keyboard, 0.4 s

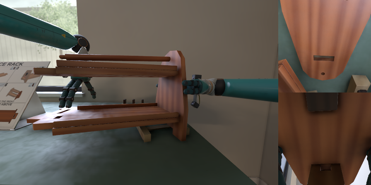R 108 10 329, -96 -2 -27, 27 0 -96, 126, tips 0 -79 143, 12 83 141, -12 77 144. L -241 79 393, 0 100 0, 3 0 100, 126, tips 0 93 134, 12 -91 135, -12 -92 135. Base. Head -9 6. Camera 162, 0 10 100, 100 0 0

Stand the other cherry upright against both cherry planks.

L> d1 f25 thumb 0 -12 6 index 0 10 5 middle 0 10 5
